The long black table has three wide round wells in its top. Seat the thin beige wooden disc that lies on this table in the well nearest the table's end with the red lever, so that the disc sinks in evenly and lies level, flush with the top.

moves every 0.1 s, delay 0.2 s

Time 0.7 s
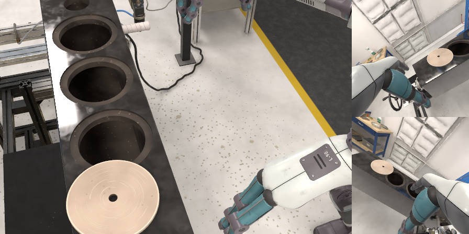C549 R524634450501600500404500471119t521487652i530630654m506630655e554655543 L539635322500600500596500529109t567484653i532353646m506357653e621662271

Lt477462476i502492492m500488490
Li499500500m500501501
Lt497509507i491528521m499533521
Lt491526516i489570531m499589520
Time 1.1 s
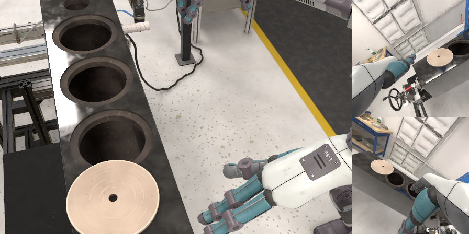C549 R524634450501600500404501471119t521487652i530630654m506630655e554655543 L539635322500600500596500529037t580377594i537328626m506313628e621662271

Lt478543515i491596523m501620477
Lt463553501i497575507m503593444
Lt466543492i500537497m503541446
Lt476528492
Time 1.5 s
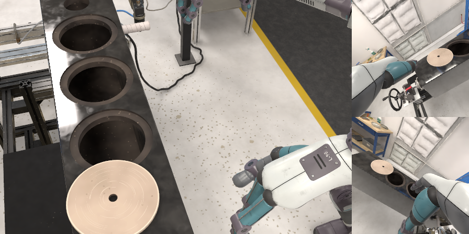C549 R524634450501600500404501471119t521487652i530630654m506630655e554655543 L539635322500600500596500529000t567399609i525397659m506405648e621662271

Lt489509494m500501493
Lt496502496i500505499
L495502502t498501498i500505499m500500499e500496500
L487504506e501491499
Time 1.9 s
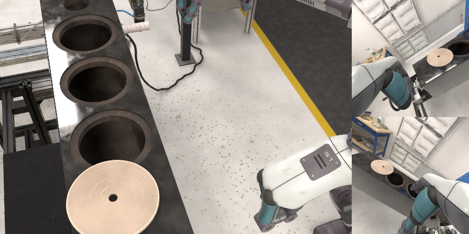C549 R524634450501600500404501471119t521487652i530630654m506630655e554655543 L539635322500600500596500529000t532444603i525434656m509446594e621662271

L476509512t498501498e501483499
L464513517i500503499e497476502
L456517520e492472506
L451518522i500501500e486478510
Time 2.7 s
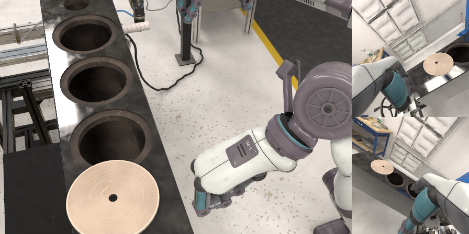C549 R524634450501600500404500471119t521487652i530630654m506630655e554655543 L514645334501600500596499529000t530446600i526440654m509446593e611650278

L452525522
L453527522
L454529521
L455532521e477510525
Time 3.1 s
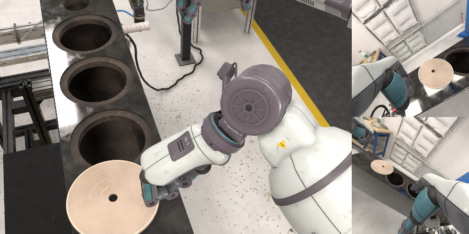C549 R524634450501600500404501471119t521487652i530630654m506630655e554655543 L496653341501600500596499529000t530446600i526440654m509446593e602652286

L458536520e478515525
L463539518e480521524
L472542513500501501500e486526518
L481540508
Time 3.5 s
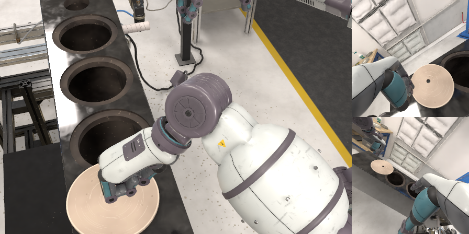C549 R524634450500600500404500471119t521487652i530630654m506630655e554655543 L478666350501600500596499529000t530446600i526440654m509446593e591656297

L491533504
L497524502
L500517501
L500513500
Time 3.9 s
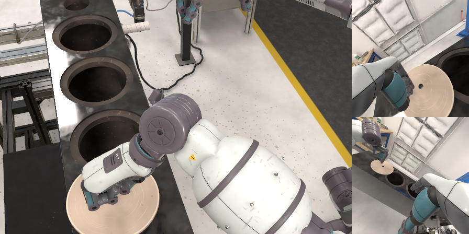C549 R524634450501600500404501471119t521487652i530630654m506630655e554655543 L470682354501600500596499528000t530446600i526440654m509446593e587666303

L500509500i500501500
hold
hold
hold
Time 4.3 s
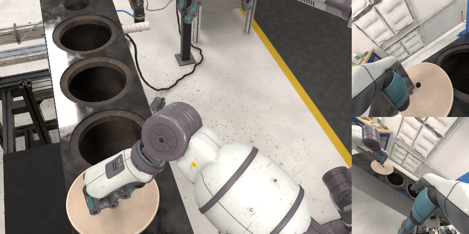C549 R525634450500600500404500471119t521487652i530630654m506630655e554655543 L470685354499600500596501528000t530446600i526441654m509446593e588668302

L499504503i500499500
L498500506
L497500510
L497500511i500498501
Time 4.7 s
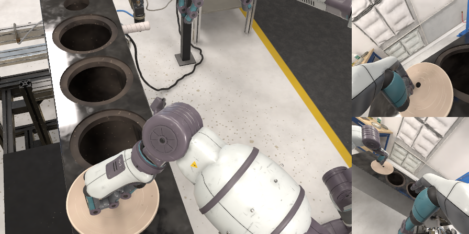C549 R524634450500600500404500471119t521487652i530630654m506630655e554655543 L470685354500600500596500528000t530446600i526441653m509446593e587668303

L498502510
L499504507i500499500
L500505505
L500505506e499499501
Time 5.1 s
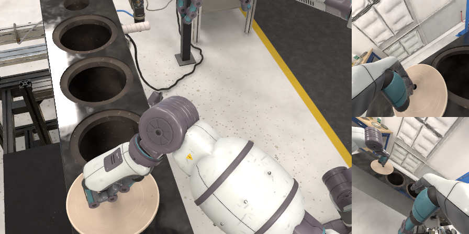C549 R524634450501600500404501471119t521487652i530630654m506630655e554655543 L468685358500600500596500528000t530446600i526440654m509446593e585668305

L498502512e496496505
L497500521i499498501
L496500534
L495500543
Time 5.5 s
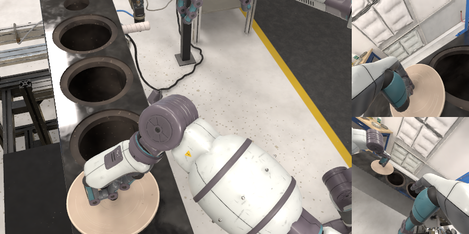C549 R524634450501600500404501472119t521487652i530630654m506630655e554655543 L468686360500600500596500529000t530446600i526441653m509446593e585667306

L494500547i500499500
L494500545e484495529
L495500537e487495524
L497500527e491498518
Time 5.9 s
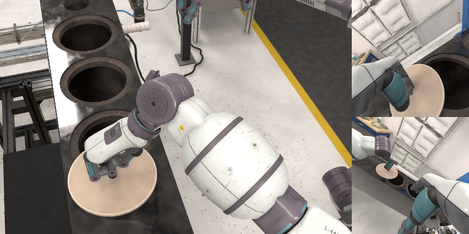C549 R524634450501600500404501471119t521487652i530630654m506630655e554655543 L466686376500600500596500528000t530446600i526440654m509446593e579667316

L498501515i499498501e495500510
L499501507
L499501502
Li500499500
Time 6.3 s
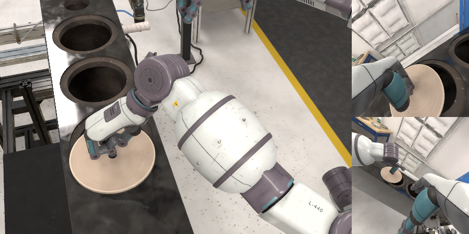C549 R524634450501600500404500471119t521487652i530630654m506630655e554655543 L465686388500600500596500528000t530446600i526441654m509446593e575665323

Li500501500
Li500499500
Li499498501
L500501503i499499500
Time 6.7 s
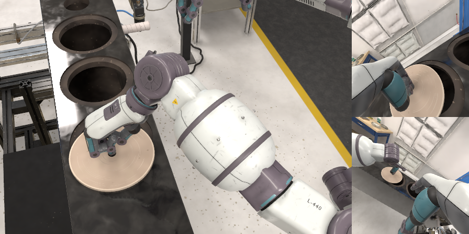C549 R524634450501600500404500472119t521487652i530630654m506630655e554655543 L465686388500600500596500528000t530446600i526440654m509446593e575665324

L499501509i499497501
L497501519i499499500
L495501528i499498501
L496502529
L497503520
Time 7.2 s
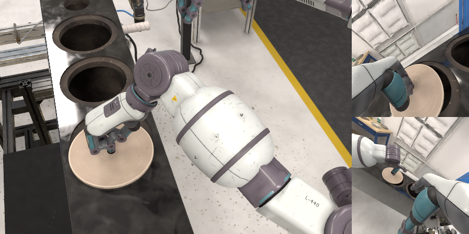C549 R524634450501600500404501471119t521487652i530630654m506630655e554655543 L464686391500600500596500528000t530446600i525438654m509446593e573665326

L498503509i500501500
R500500499 L499503503i500503499
L500504501
L500505500
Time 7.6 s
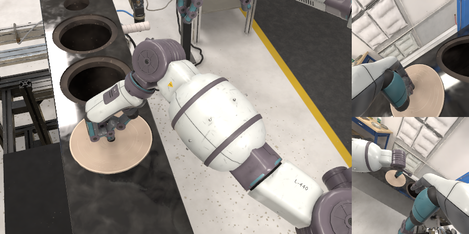C549 R524634450501600500404501471119t521487652i530630654m506630655e554655543 L463687400500600500596500528000t530446600i525438654m509446593e571665333

hold
R500500500 L500504500
hold
hold
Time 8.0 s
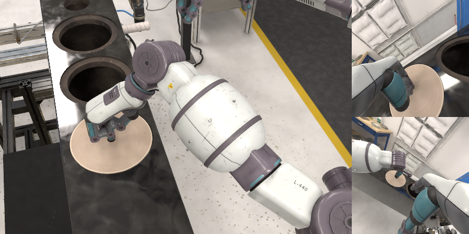C549 R524634450501600500404500471119t521487652i530630654m506630655e554655543 L463688400500600500596500528000t530446600i526441654m509446593e571666333

hold
L500493501e500492500
L501481501e499485501
L503464500e499478501
L507454498i500499500e499477501
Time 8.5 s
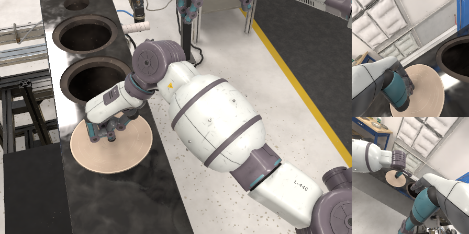C549 R524634450501600500404501471119t521487652i530630654m506630655e554655543 L463686400500600500596500528000t530446600i526441654m509446593e571665333

L515449496e502475495
L524453494e505476488
L532461492
L536468491e512482475
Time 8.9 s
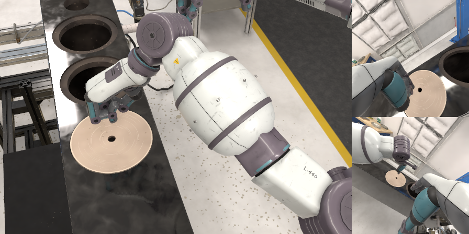C549 R524634450501600500404501471119t521487652i530630654m506630655e554655543 L467669399500600500596500528000t530446600i526441653m509446593e571656332

L533479492e512480476
L525487493e510483481
L514495496
hold
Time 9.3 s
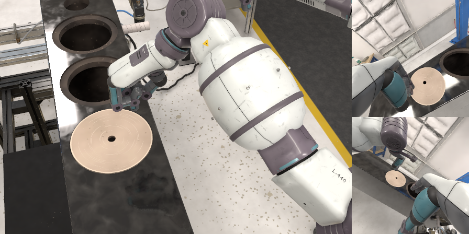C549 R524634450501600500404500471119t521487652i530630654m506630655e554655543 L480657396499600500596501528000t530446600i526441653m509446593e575649323

hold
hold
hold
Lt500499502i499495501
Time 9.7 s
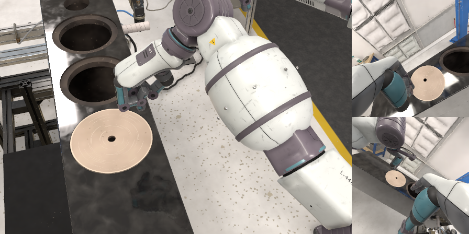C549 R524634450501600500404501471119t521487652i530630654m506630655e554655543 L482656395500600500596500528000t530446600i526441653m509446593e576647321

Lt499501520i498482505m499499514
Lt496521546i498459506m498487538
Lt492555550i503440501m497452556
Lt494561531i504449496m498429544
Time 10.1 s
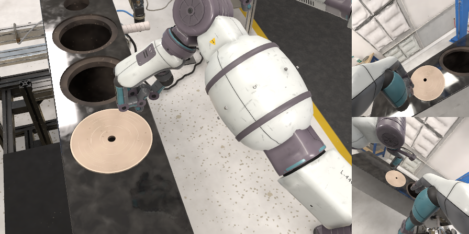C549 R524634450501600500404501471119t521487652i530630654m506630655e554655543 L483656395500600500596500528000t529446612i525431656m508446602e576647321

Lt496544508i505470495m499439521
Lt499521497i503488497m500471504
Lm500489500
hold
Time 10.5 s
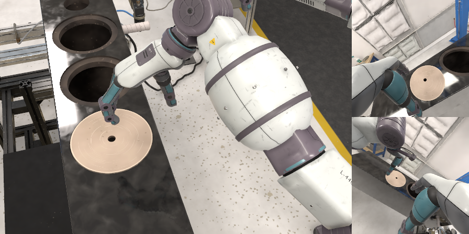C549 R524634450501600500404501471119t521487652i530630654m506630655e554655543 L483656395500600500596500528113t522508654i529373654m505376655e576647321

Lm500497499
Lt500501500
hold
hold
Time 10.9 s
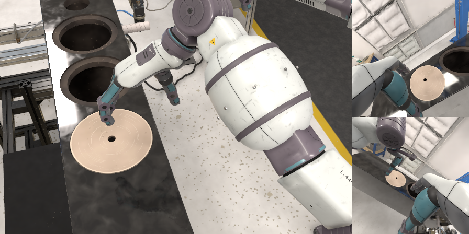C549 R524634450501600500404501471119t521487652i530630654m506630655e554655543 L483656395500600500596500528119t521513652i530370654m505370654e576647321

hold
hold
hold
hold
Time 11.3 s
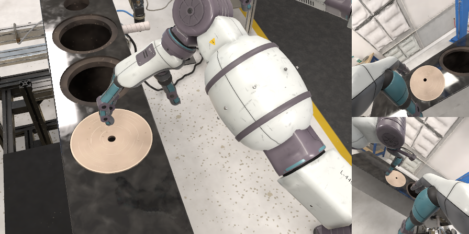C549 R524634450501600500404501471119t521487652i530630654m506630655e554655543 L483656395500600500596500528119t521514652i530370654m505370654e576647321

hold
hold
hold
hold
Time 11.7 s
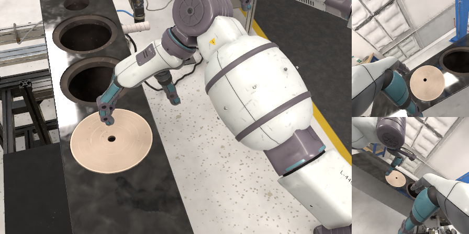C549 R524634450501600500404501471119t521487652i530630654m506630655e554655543 L483656395500600500596500528119t521514652i530370654m505370654e576647321

done
